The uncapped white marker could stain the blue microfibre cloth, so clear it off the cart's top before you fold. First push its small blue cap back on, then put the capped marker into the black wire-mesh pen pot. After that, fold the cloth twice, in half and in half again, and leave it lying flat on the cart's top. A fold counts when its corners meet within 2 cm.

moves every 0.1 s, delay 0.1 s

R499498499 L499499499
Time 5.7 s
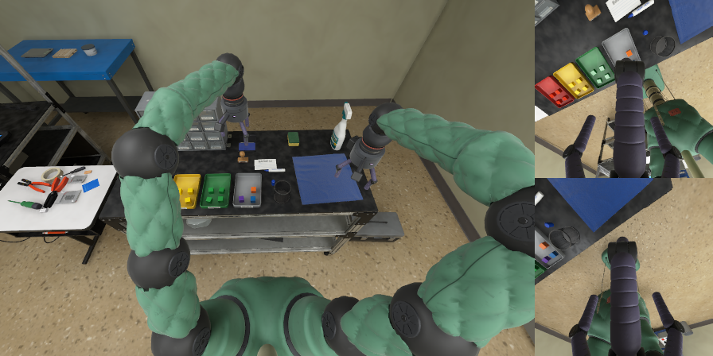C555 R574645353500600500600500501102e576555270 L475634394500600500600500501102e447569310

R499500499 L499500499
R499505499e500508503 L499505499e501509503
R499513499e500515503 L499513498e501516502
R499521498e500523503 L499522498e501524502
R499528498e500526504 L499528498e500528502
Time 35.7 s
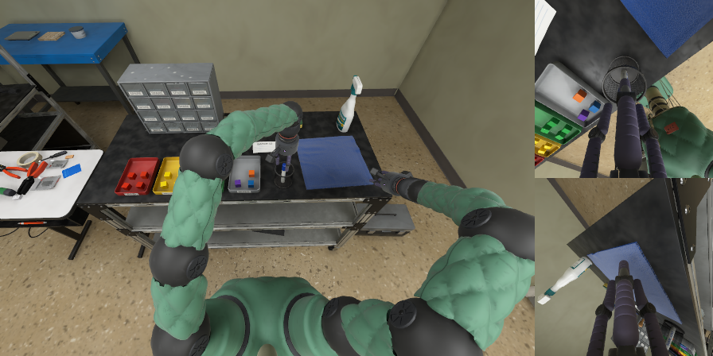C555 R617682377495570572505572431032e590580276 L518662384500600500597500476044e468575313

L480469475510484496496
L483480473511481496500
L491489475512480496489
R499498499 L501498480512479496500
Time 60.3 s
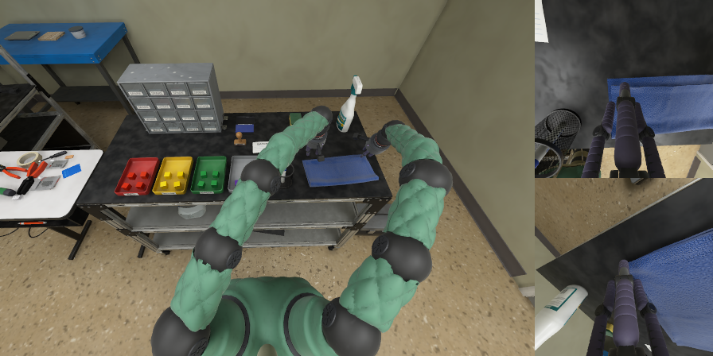C555 R620690418504593538511537408034e591601318 L551675411508597525582479554032e495607324

R499505499
hold
hold
R498499498501500499494
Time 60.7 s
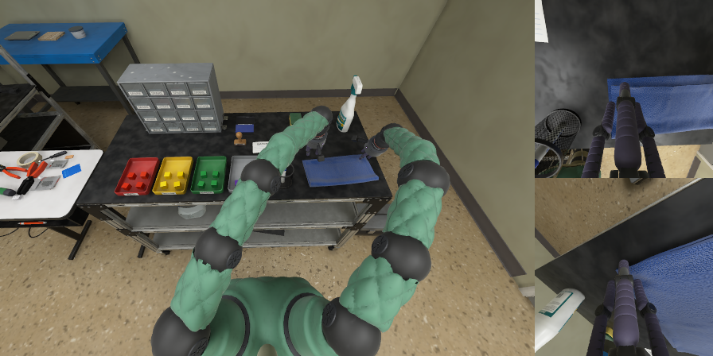C555 R620692418504593538511537408034e591602318 L551675411508597525582479554032e495607324

R496499497501499498488
R495499497501499497500
R494499496500500497481
R495499497500500496500
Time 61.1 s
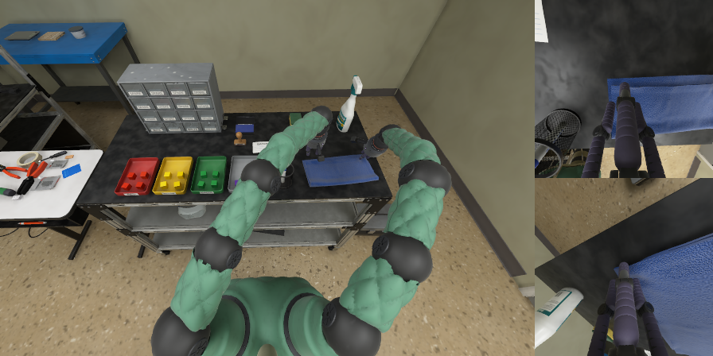C555 R619693418507592538513537408015e590601317 L551675411508597525582479554032e495607324

R495499496500500496494
R495500496501500495500
R495500496501500495500
hold
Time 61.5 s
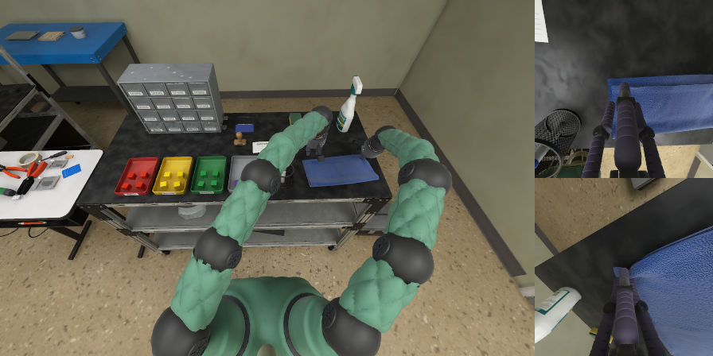C555 R618693417511591539514537408009e589599317 L551675411508597525582479554032e495607324

R497499498500500498500
hold
hold
hold
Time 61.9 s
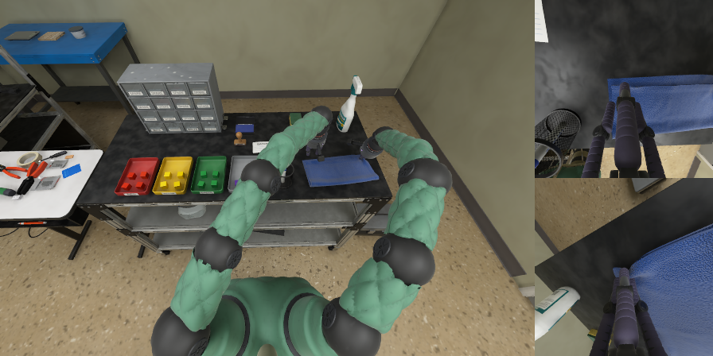C555 R618693417513591539515537408009e589598317 L552675411508597525582479554032e495607325

R498499498
hold
hold
hold
R499499499
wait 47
R501496500500500500507
R502494501500500502515
R504493502500500503500
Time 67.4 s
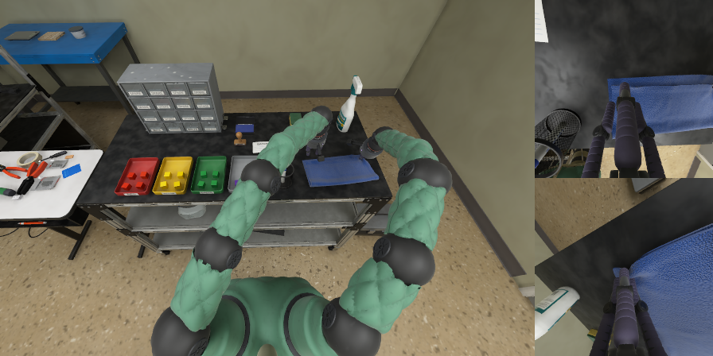C555 R618693417512592539515537408009e589599317 L552675411508597525582479554032e495607324

R504493502500500504500
R503494501500500504500
hold
R500496500500500501500
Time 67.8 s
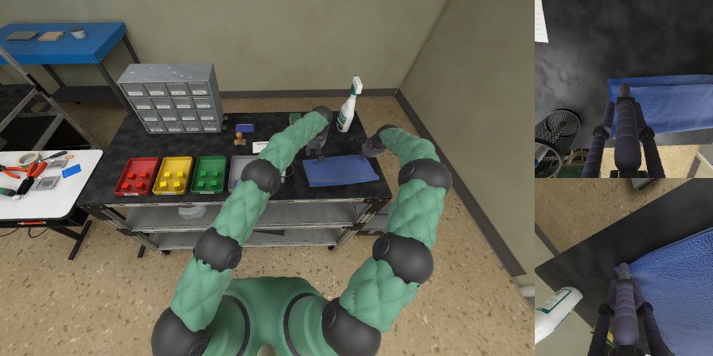C555 R619691418508592539513537408024e590600317 L551675411508597525582479554032e495607324

hold
R499498499
hold
hold
R501498501500500503508
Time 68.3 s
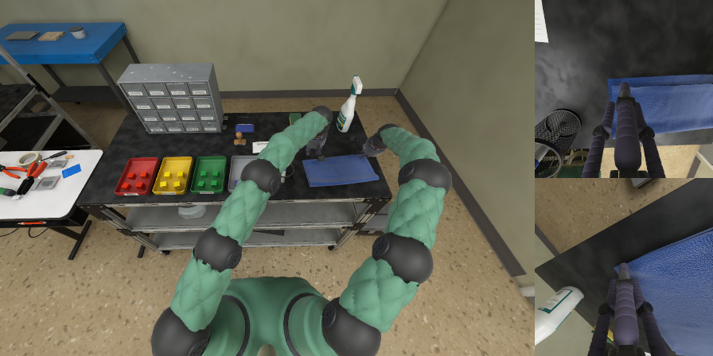C555 R619691418508592538513537408024e590600317 L551675411508597525582479554032e495607324

R502498503499500505500
R503498503499500507500
R501499502499500507500
R500499500500500506500
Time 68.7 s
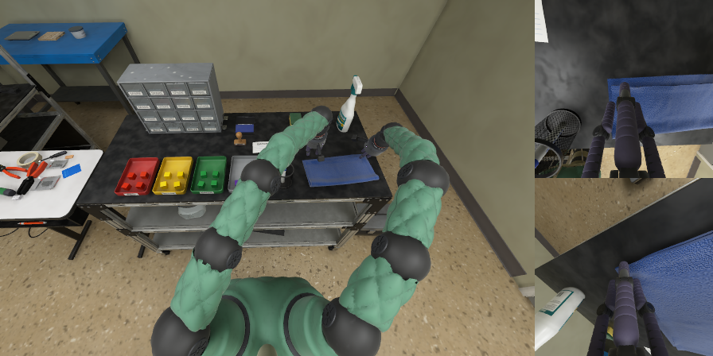C555 R620692419501593537510537408032e591603318 L551675410508597525582479554032e495607324

R499499499500500503494
R498498498
R497498497500500500488
R496498496
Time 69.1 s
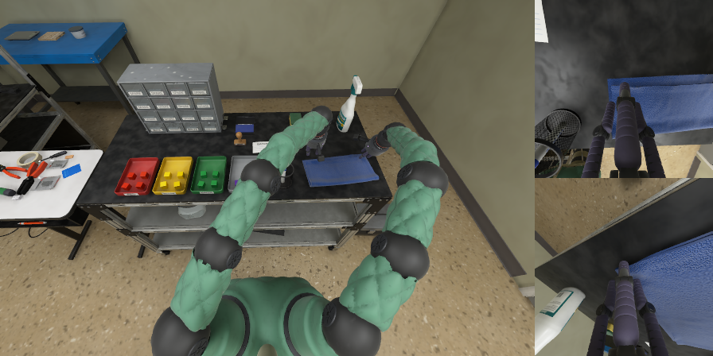C555 R620692419499593537510537408020e592604319 L551675410508597525582479554032e495607324

R495499496501500500494
R495499496
R495499497500500500495
R495498497
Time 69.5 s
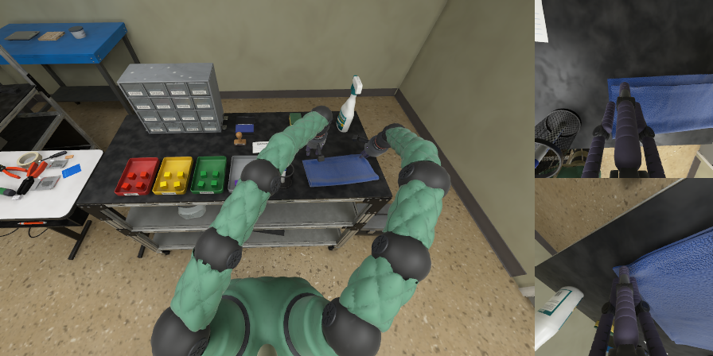C555 R619692418499593538510538408008e592602318 L551675411508597525582479554032e495607324

R495498497
R496498497
hold
hold
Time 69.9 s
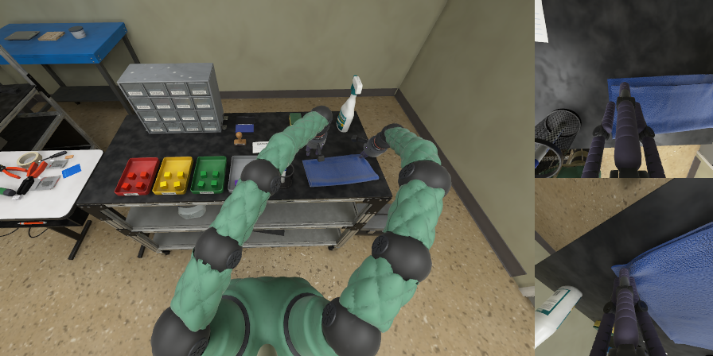C555 R618692418499593537510537408008e591602318 L551675411508597525582479554032e495607324

R499498499500500500495
hold
R498498498
R498498498
hold
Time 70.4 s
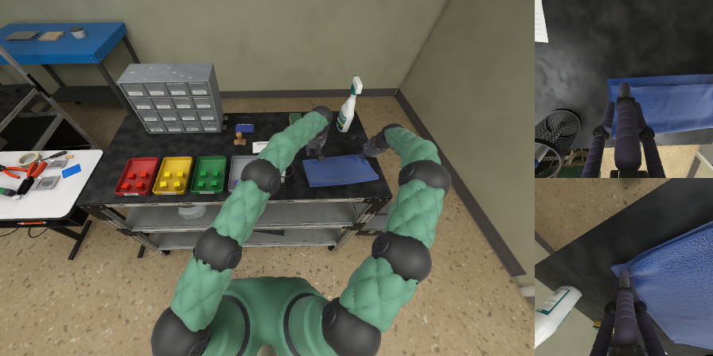C555 R618692417499593537510537408005e591602318 L551675411508597525582479554032e495607324

hold
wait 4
R500487500
R500477502
R500468504
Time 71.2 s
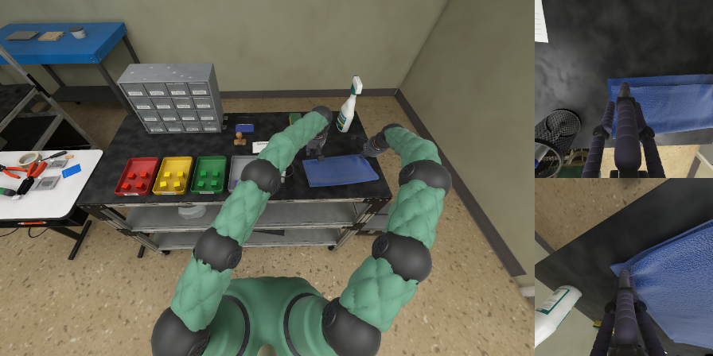C555 R618690418499593537510537408005e591601317 L551675410508597525582479554032e495607324

R499468506
R499480508
R500493510
R500508509
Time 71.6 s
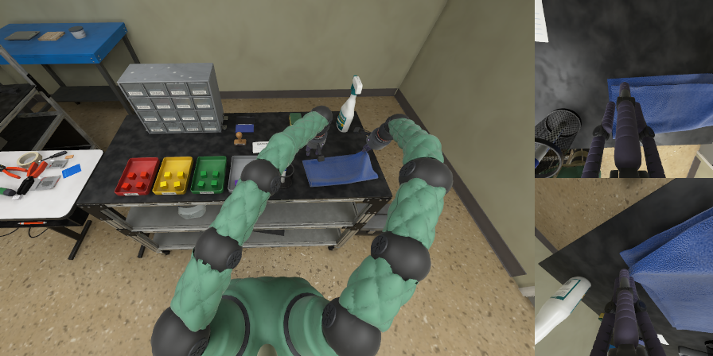C555 R618683420499593537510537408005e590600318 L552675411508597525582479554032e495607325

R501514507
R501517504
R501516502
R500511500
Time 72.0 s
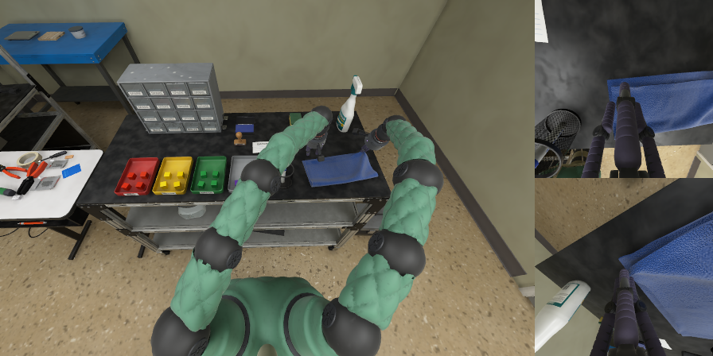C555 R619688423499593537510537408005e590605321 L551675410508597525582479554032e495607324

R499505499
hold
hold
hold
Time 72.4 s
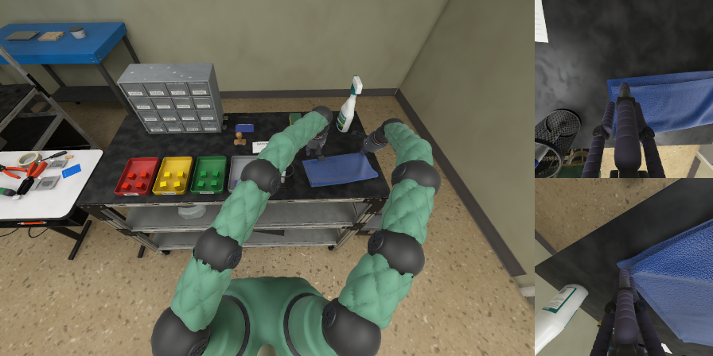C555 R619690423499593537510537408005e590606321 L551675410508597525582479554032e495607324

hold
hold
R499497499
R499497500
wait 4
L503502500504502500500
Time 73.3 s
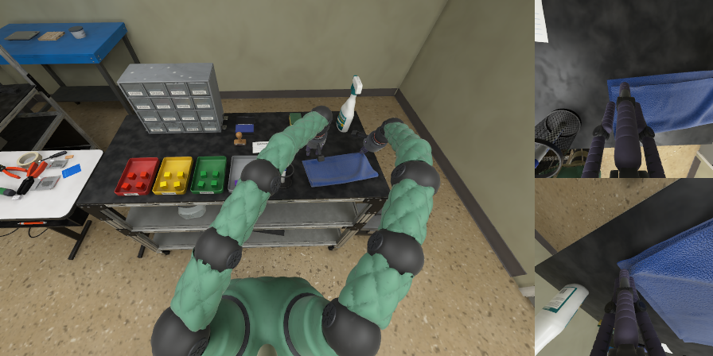C555 R619690423499593537510537408005e590606321 L551675410508597525582479554032e495607324

L509506503507503501497
L516512506512505502500
L521515509516506503495
L524518511519507503500
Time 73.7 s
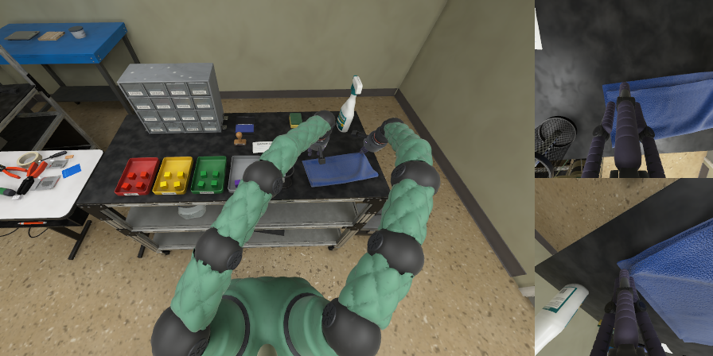C555 R619690423499593537510537408005e590606321 L556678413508594534584476548027e497608323

L526519512521508504500
L527518512521508503500
L527519510520508503497
L523517508517508503500e515519497
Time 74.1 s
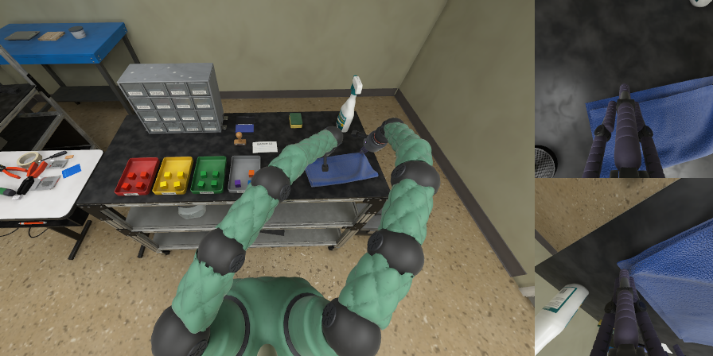C555 R619690423499593537510537408005e590606321 L564685417508584554589470534024e502612321

L518515506514506502500
L511513504510504501500
L505513502
L502513500
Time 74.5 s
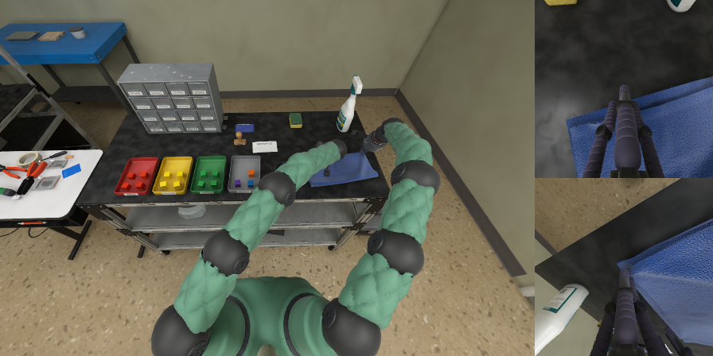C555 R618690423499593537510537408005e590606321 L570691419510577564591468525024e505616320

L500512499
L499507499500500500500
hold
hold
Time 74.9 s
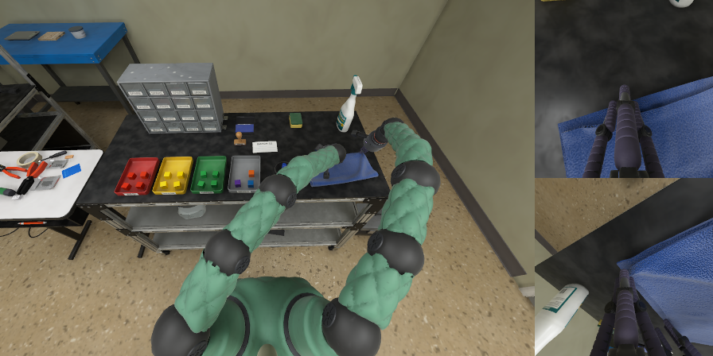C555 R619690423499593537510537408005e590606321 L570693419510576564591468525024e505618321

hold
R499491501
R499485503
R498481506 L498502498
R497485507
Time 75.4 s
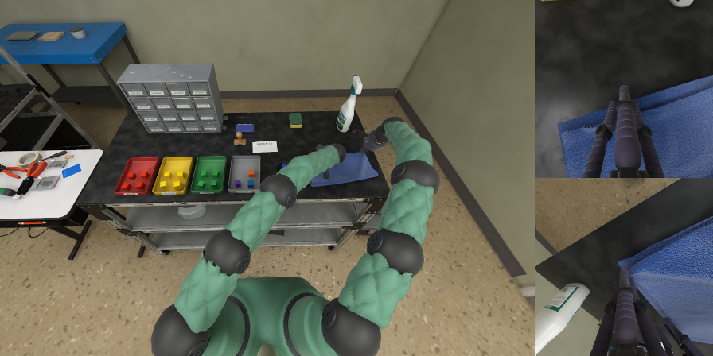C555 R619687424499593537510537408005e589606322 L570693419510576564591468525024e505618321

R497495507
R498504505
R498512503
R499513500
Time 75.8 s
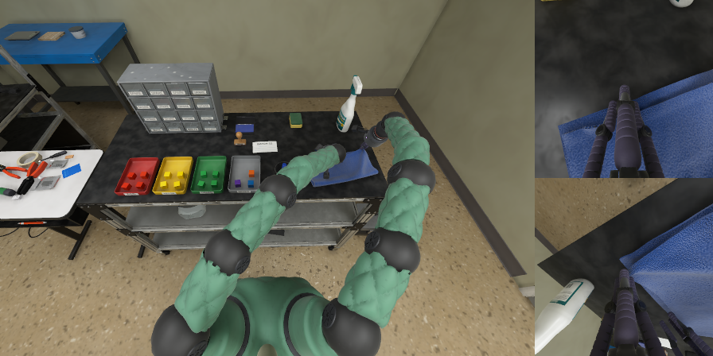C555 R618687427499593537510537408005e589609324 L570693419510576564591467525024e505618321

R499509499
hold
hold
hold
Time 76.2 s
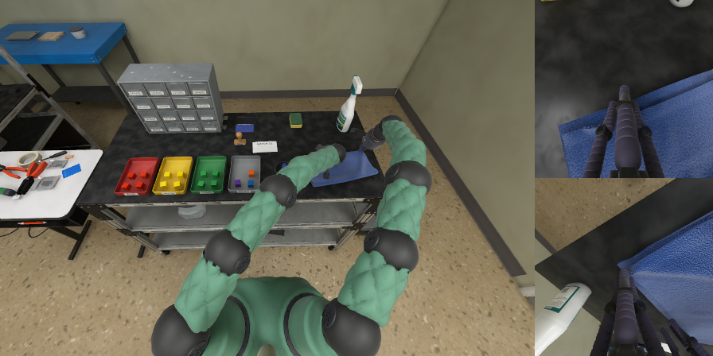C555 R618690427499593537510537408005e589610324 L570693419510576564591468525024e505618321

L499504498500500503500
R499497498 L499506498500500505500
R497490497
R495481495 L498506497
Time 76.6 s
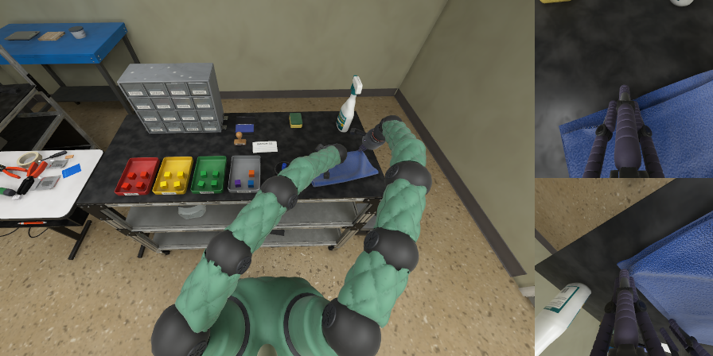C555 R618689427499593537510537408005e589610324 L570693419507576564592470525024e507620321

R492473493
R491471493
R492480498
R494492503
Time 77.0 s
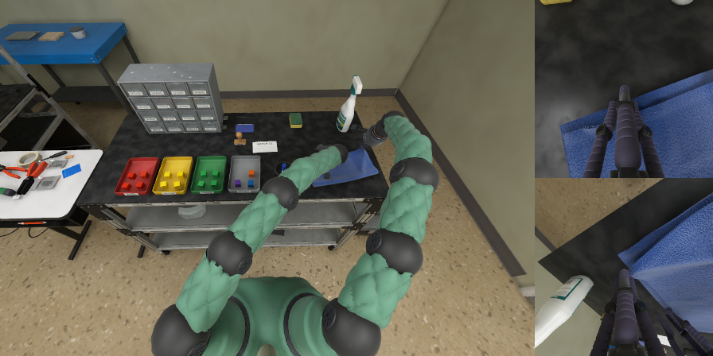C555 R616682425499593537510537408005e588603322 L571693420507576565592471524023e507620321

R496505506
R499511506
R500515504
R501516503
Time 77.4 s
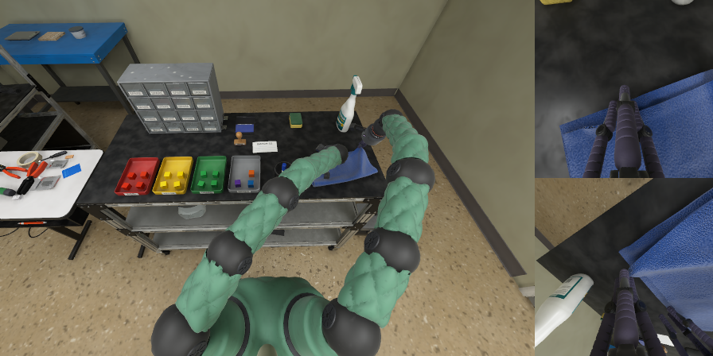C555 R615685427499593537510537408005e587607324 L571693419507576565592471524023e507620320

R500516502
R500515501
R499510500
hold
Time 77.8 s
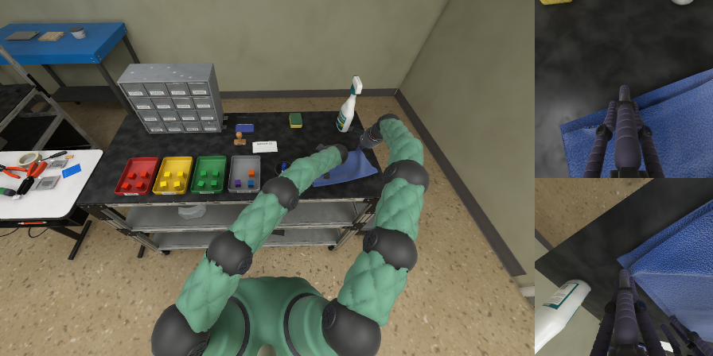C555 R616690428499593537510537408005e588611325 L571693419507576565592471524023e507620320

hold
hold
R498501500
R498504502500500500513
R500503503
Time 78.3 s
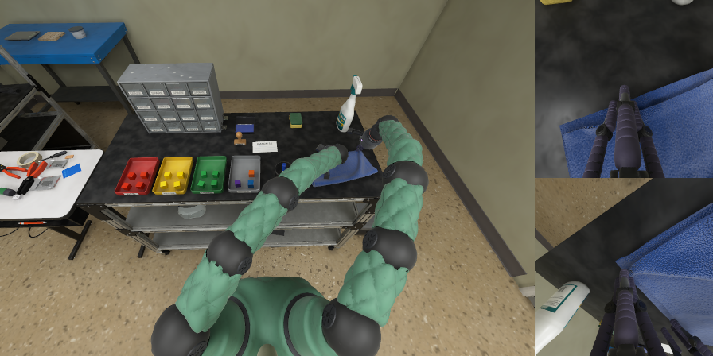C555 R616692429499593537510537408005e588611325 L571693420507576565592471524023e507620320

R503500504500500500531
R506497504
R508495505
hold
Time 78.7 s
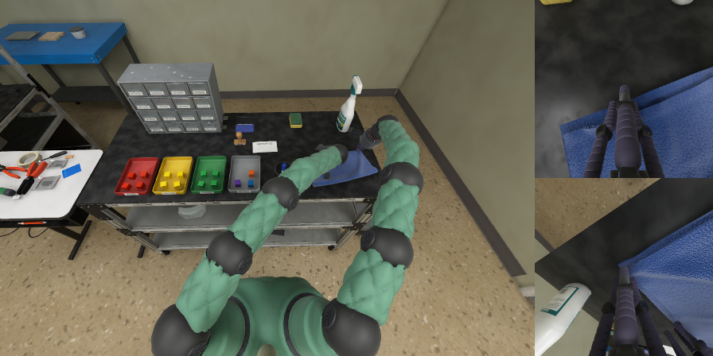C555 R617692430499593537509537408029e587615327 L571693419507576565592471524023e507620320

R503496501 L497504497499500501503
R500492499 L497497497499500501503
R500485499 L496489497499499500506
R499473499 L491476493495495499500
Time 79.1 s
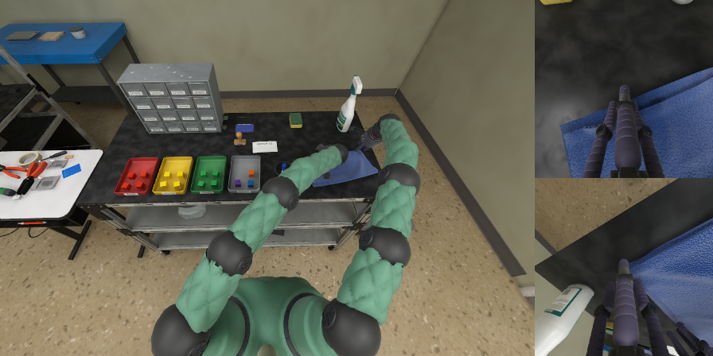C555 R618690430499593537510537408036e587616327 L570693419506577564593472525024e507620320

R498464498 L484464488490489498510
R498456498 L474456482486485498500
R498456497 L468458478484485498500
R499467498 L473470482487489498500
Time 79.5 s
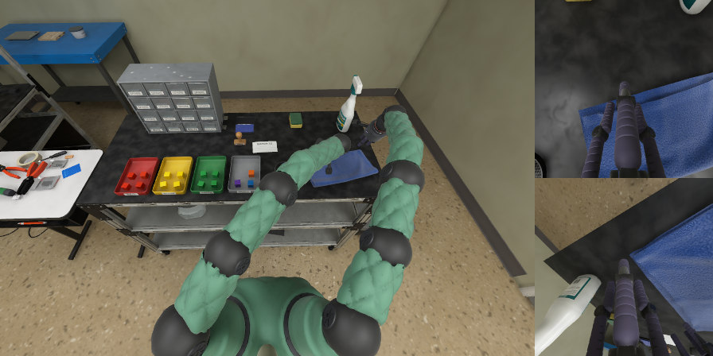C555 R618678431499593537510537408036e586611326 L564681415500584555588474540034e504611320

hold
hold
R498498498
L498498498
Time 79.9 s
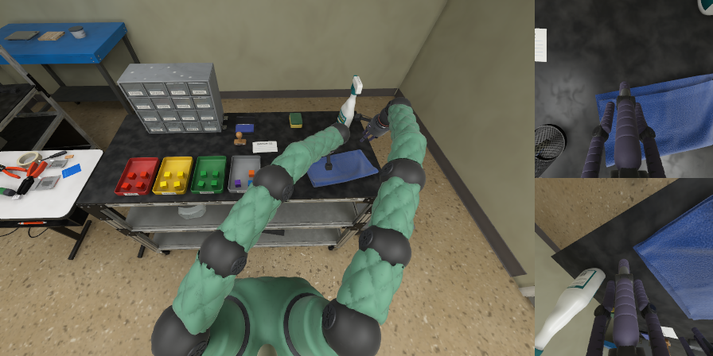C555 R618674431499593537510537408036e586610326 L560678413498587549585476547034e502607319

hold
hold
R499498498
R498498497 L499499498500499500500
R491496490499501501500 L497499493499497498500
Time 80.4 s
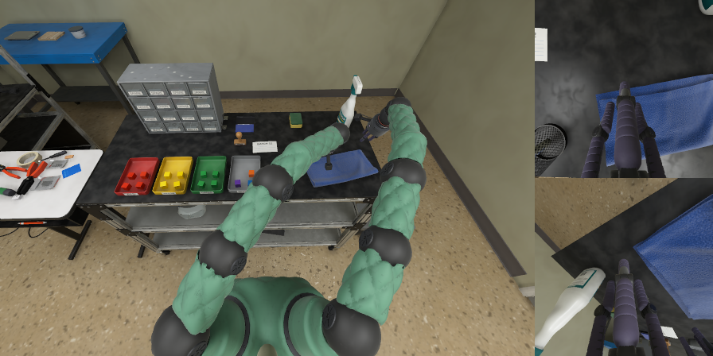C555 R618674431499593537510537408036e586610326 L560677413498587549585476547034e502607320

R482493480497502503500 L495500488496494495500
R469489468494503505500 L492500480494490491500
R460486459492504507500 L489501476492487488500
R453486454491504508500 L489502473490485487500
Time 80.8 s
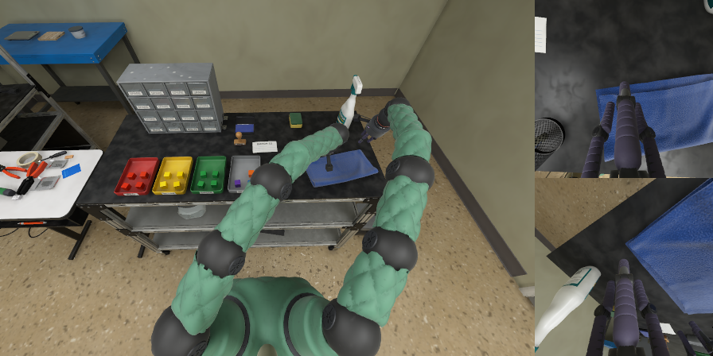C555 R612672424497594534506534406036e586598320 L559678409500589545580473554034e499602319

R451487453490504509503 L489503472489484486504
R447490456489505511500 L491502472489484486500
R444493459487506512504 L492502472489484486506
R441496463486506512500 L493501473489485486500
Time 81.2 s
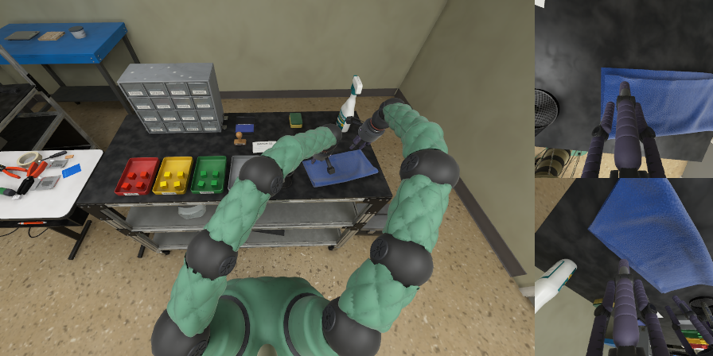C555 R594669409487597523497522403036e583586313 L555679400508594534562469572039e493595318

R438498468485506513500 L494501474489485486500
R436502474485506514500 L495500475489484486500
R435506481484507514500 L496500475489484486500
R435510490484507514500 L496499476489484486500
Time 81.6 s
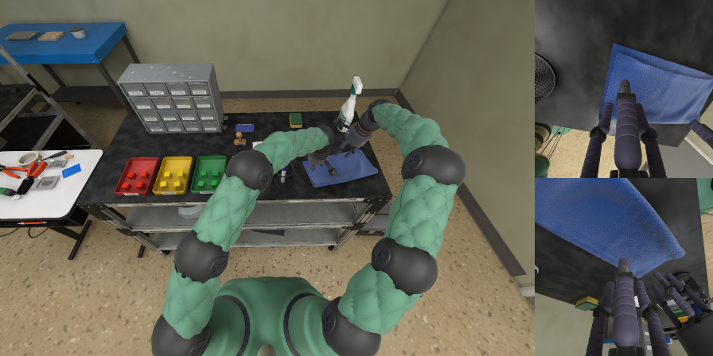C555 R574669401474596508488505401040e579583312 L554680392518595524543470585040e487589317

R437515499484507514500 L497498477489484486500
R440519509484507514500 L498497479490485486500
R445523516485507514500 L498497480490485487500
R454521518488506512500 L498498483491487489500
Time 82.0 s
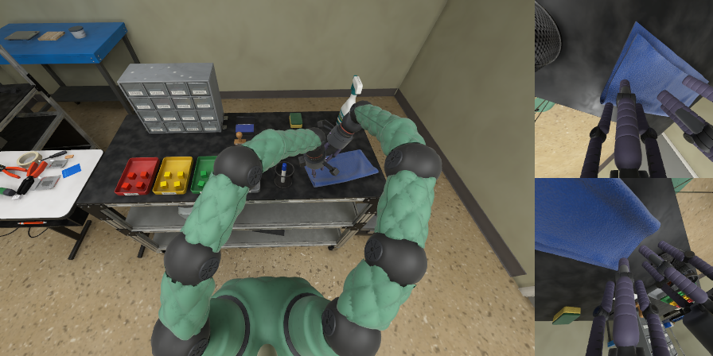C555 R557674402461592496481488403040e574592322 L554680386527595518526475593040e482585316

R465517516491504509500 L498498487493490491500
R479509510 L499498491495494494500
R489504504
R496500500500501501500 L499498497499499499500
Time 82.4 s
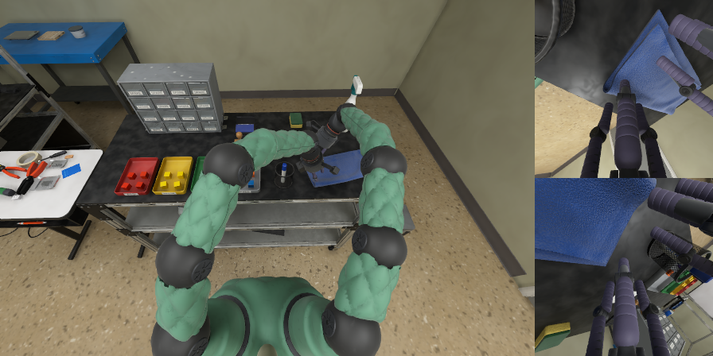C555 R547680407452587488479476405040e570602329 L553680381534593514513481597040e479583315

R498499499
hold
R499498499500500500500
hold
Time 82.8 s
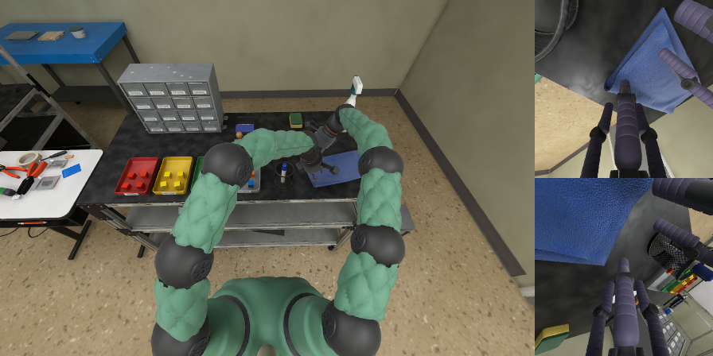C555 R546680407452587489478476405040e570602329 L553680381535593513513481597040e479583315

hold
hold
R500507497 L503507499500502500500
R500516496 L506515500500503500500
R501524495499499500500 L509524500500504500500
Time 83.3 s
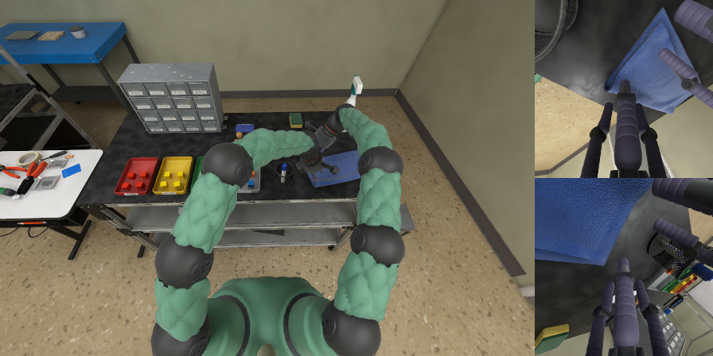C555 R546681407452587489478476405040e570603330 L554681382535593513514481597040e480585316

R501526495 L510527500500505499500
R501522495 L507523499500504499500
R500517496 L504518499
R499512497 L502513499
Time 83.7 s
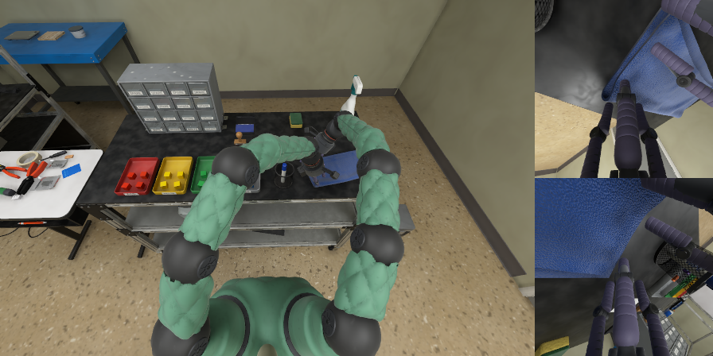C555 R547690406451587487479475406040e571607330 L557690381536593511518481597040e483590318

R499509498 L501510499
R499506499 L500506499
L499503499
hold
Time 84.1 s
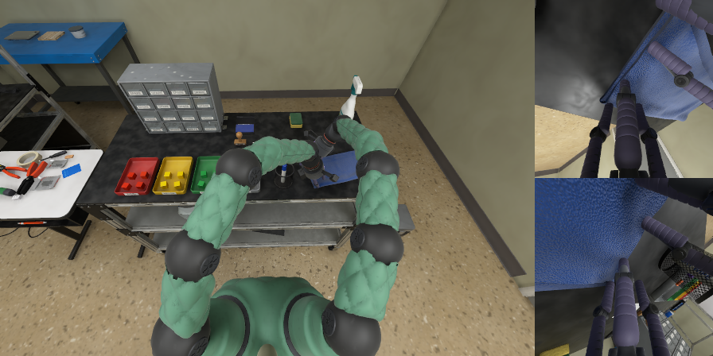C555 R547692406452587488479475405040e571608331 L557693382536593511518481596040e483592320

hold
R499502499 L499502499
R499502498500500500492 L499503499500501500492
R500503497 L498503500
R501503496500500500490 L496503501500500500490
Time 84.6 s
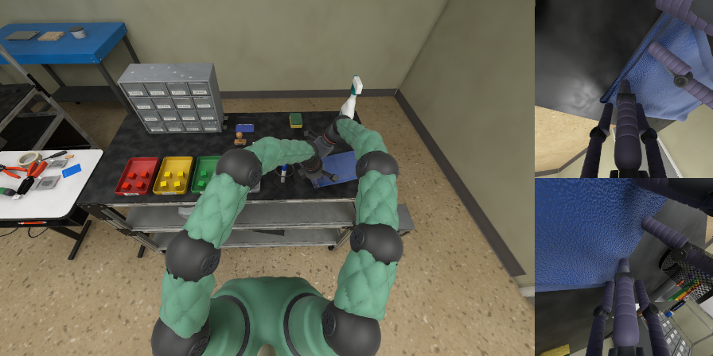C555 R547693406452587488479475406040e571608332 L558693382536593511519481596040e484592320

R502504495 L496504501500500500490
R503504494 L496503501500500500490
R502504494501500500490 L495504501500500500490
R502504494500500500490 L495504502499500500490
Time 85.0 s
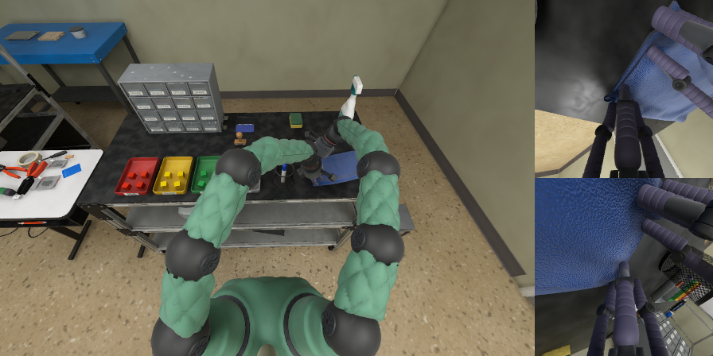C555 R548693405452587488479475406023e572607331 L556693384536592512519480596018e483593321

R502504494500500500490 L495504501499500500491
R502504494500500500490 L495503501499500500494
R501503495500500500493 L496503501500500501494
R500503496500500500494 L496503500500500501495
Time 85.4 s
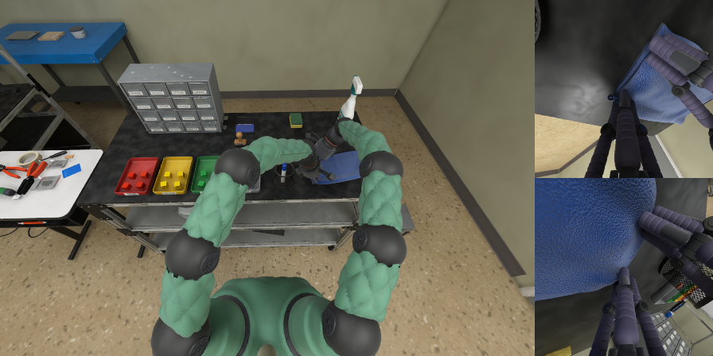C555 R549694403451587488479475405010e573606330 L555694385536592511519481596009e482593321

L498503500500500500495
L498503499500500500495
R499503497
hold
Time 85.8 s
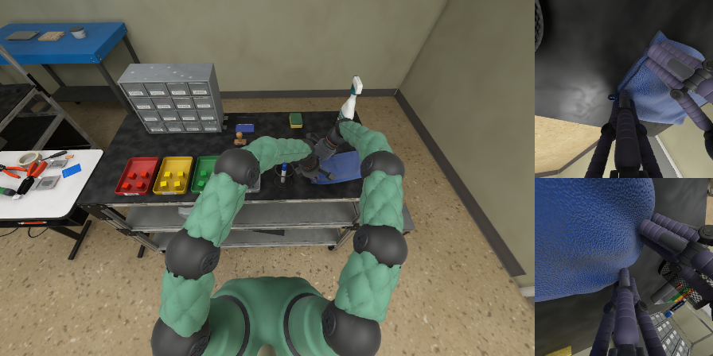C555 R549694403451586488479475405008e573606330 L555694385536592512519480596009e482593321

hold
R495492496501500501500 L494492497
R491480495502500502500 L490480496500500501500
R486468494503500502500 L486468495501500501500
R483458494504501503500 L483459494502500501500
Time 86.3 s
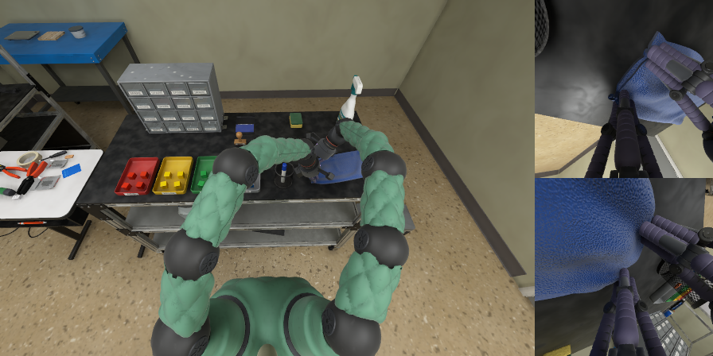C555 R548691402450586489479476405008e573602327 L553691384536593512519481596009e480590319

R481456494504501503500 L480456493503499502500
R478457493504501504500 L478457493503499502500
R473457492505501505500 L473457493503499502500
R470456492506502506500 L470457492503499502500
